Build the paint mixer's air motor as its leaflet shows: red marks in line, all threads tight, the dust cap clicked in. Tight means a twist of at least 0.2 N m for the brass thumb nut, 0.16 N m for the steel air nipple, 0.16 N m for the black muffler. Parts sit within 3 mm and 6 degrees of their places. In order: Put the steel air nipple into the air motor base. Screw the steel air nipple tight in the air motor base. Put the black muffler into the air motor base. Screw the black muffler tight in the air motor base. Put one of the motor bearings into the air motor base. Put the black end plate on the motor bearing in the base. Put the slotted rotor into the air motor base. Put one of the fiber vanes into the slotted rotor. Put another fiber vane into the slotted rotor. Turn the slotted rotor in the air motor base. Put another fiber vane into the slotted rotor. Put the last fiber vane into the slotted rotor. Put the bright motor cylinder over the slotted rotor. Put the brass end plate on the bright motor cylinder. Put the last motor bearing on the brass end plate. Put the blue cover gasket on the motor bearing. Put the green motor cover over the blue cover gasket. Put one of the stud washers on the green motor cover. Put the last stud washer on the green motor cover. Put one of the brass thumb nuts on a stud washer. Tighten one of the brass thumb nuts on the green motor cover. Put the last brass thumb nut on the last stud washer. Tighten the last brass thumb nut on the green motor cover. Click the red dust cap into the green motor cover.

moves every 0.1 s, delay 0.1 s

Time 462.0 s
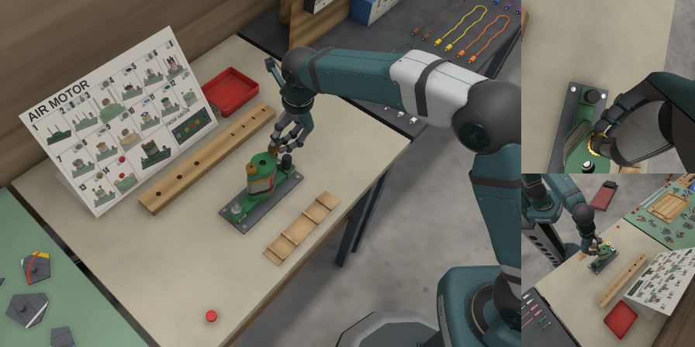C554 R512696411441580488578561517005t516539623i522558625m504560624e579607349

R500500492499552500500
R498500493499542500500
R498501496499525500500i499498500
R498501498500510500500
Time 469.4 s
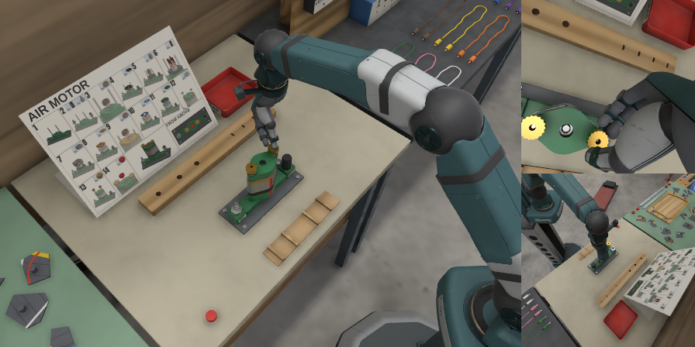C554 R508695411528580447463560570027t515526625i521568625m504568625e570618358

R495500492500441500500
R497501492500441500500
R499504491500442500500t500506500i500495500m500495500
R500504492500447500500
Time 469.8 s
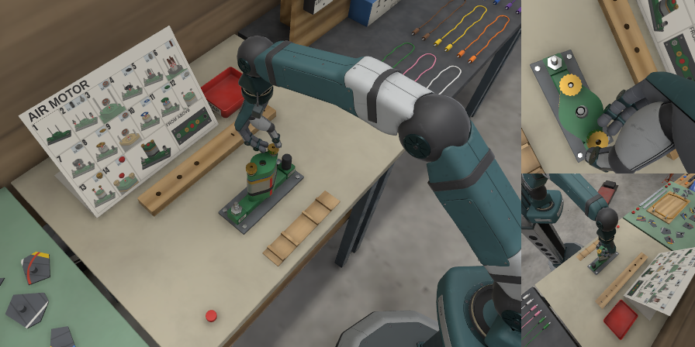C554 R508696409559580485423560519027t515526625i521568625m504568625e565621357

R501503493500456500500t500506500i500495500m500495500
R501502496500473500500t500505500i500495500m500495500
R501501499500492500500t500505500i500495500m500495500
R499500502500514500500t500505500i500495500m500495500
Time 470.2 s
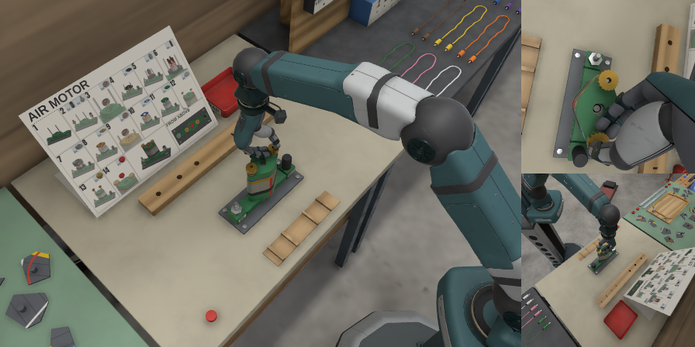C554 R508697408558580517423560478014t515533625i521562625m504562626e565619354

R499500505500532500500t500500499m500500499
R500500508500546500500t501505498i500497499m500497498
R502500510500554500500t501506497i500497498
R504500510500558500500t501506498
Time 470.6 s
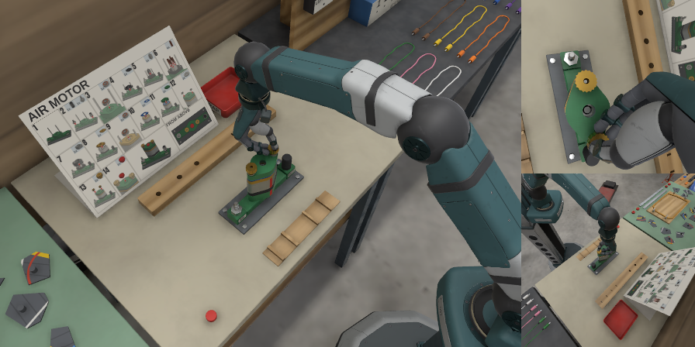C554 R508697409559580488422560516009t515536624i521559625m504560625e565620356

R506500509500558500500
R507501507500558500500t500501500
R508501505500559500500m501498499
R510500504500559500500
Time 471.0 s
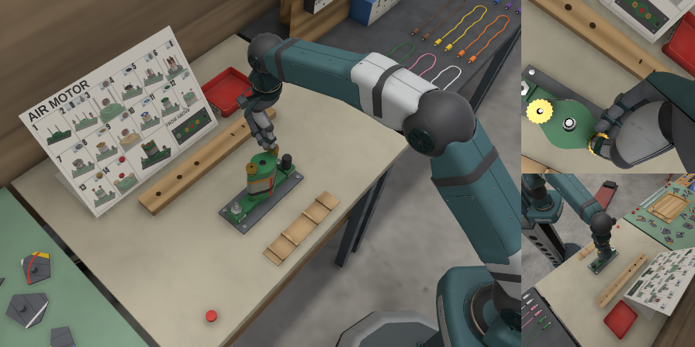C554 R508697411531580448458560568005t515538623i521558624m504559625e568620358

R511500502500558500500
R511500499500558500500
R510500497500558500500
R509500495500558500500
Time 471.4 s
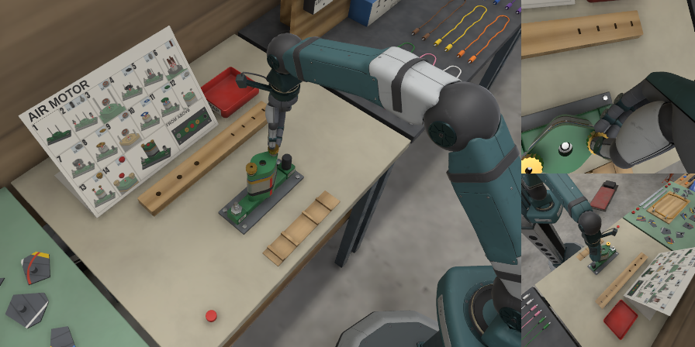C554 R510697412483580442522560577005t516538623i521558624m505560624e573614356

R508501494500558500500
R507501492500558500500
R505501491499558500500
R503501491499551500500
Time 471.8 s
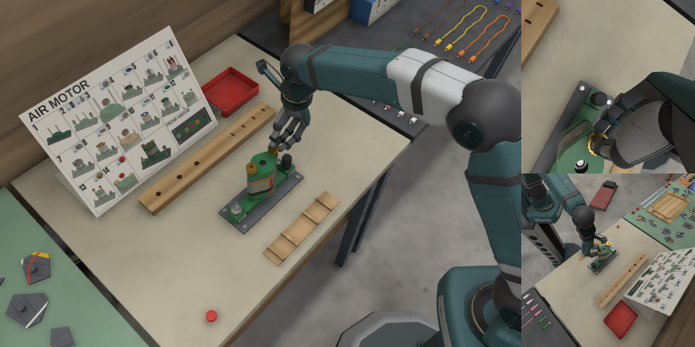C554 R512697411446580473571561537005t516538623i521557624m505560624e578608351

R501501492499542500500
R500501495499525500500
hold
R499501499500502500500
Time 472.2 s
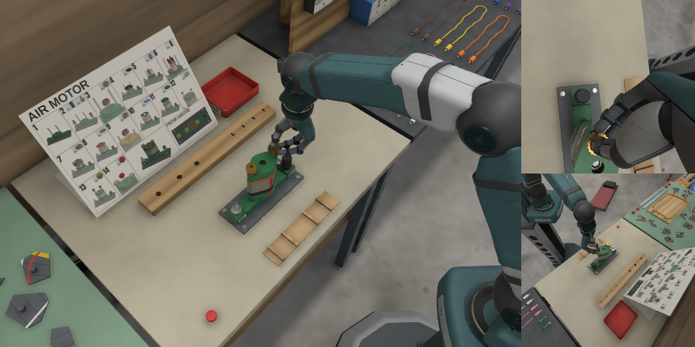C554 R512697410439580502580561499005t516538623i521557624m505559624e579606347

hold
Rt500502500
Rt500501500m500498500
R499499499i500499500m500499500
R499499500500497500500t500499500i500501500m500501500
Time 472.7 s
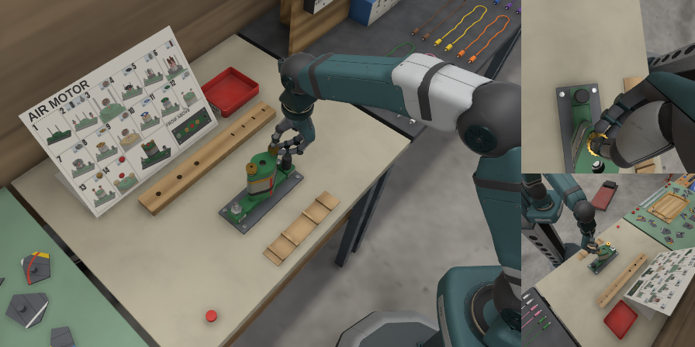C554 R512697410439579502579561498005t515538623i521557624m505559624e579606347

R498498502500483500500t500496500i500503500m500503500
R497497504500468500500t500494500i500505500m500505500
R496497506500454500500t500490500i500509500m500509500
R495497507500447500500t500491501i500510501m500508500
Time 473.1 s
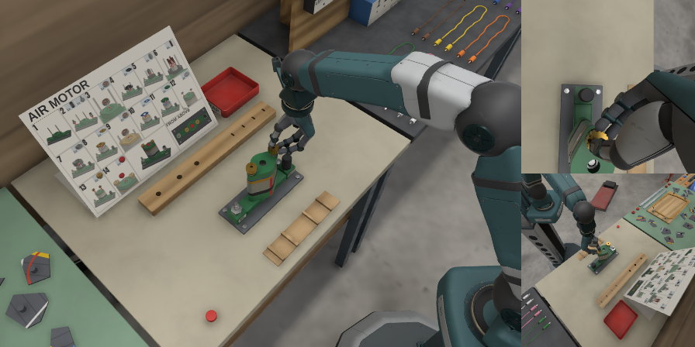C554 R512696410441580489578560516012t515535623i522561624m505563625e579606348

R494499508500443500500i499509501m500504501
R492500507500442500500i499502501
R491501504500442500500
R491501501500443500500t500499500i500497500
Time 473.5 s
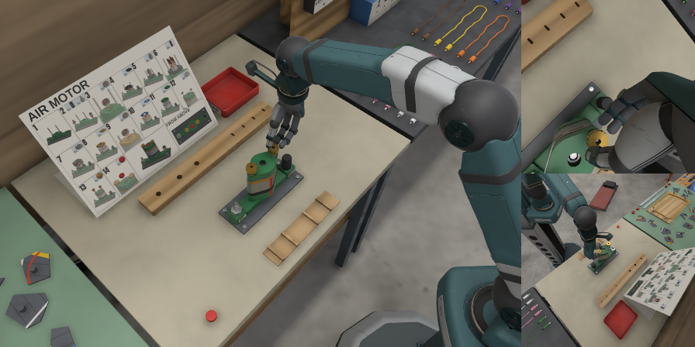C554 R510695412466580450545560566029t515526624i521571625m505569625e576611354

R491500499500443500500
R492500498500442500500
R493500496500442500500
R494500494500442500500
